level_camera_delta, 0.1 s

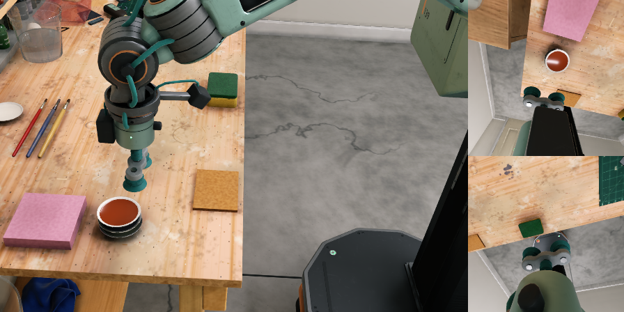R 2 395 1059, 0 100 0, 2 0 100, 40. L -110 497 573, -1 100 0, 3 0 100, 40. Camera 1547, 3 62 78, 100 -5 0

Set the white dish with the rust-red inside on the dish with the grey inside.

done
